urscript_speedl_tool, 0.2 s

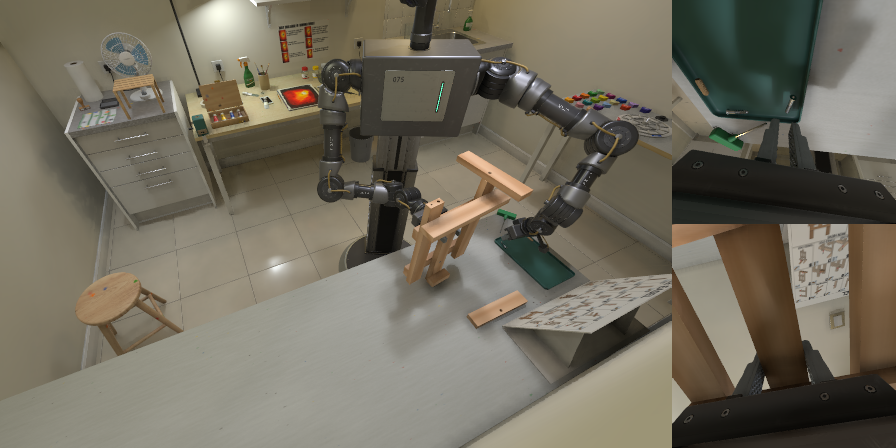R 345 724 633, 50 -1 -86, 86 0 50, 48. L 663 925 793, -10 89 44, -97 0 -23, 15. Base. Camera 975, -1 73 69, 100 2 0

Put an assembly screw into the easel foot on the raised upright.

speedl(in_tool([0.000, 0.000, 0.000, 0.00, 0.00, 0.00]), a=5) # right
rq_move(167) # right
speedl(in_tool([0.020, 0.005, 0.046, 0.07, -0.01, 0.14]), a=5) # left
rq_move(220) # left
set_base([0.000, 0.000, 0.00])
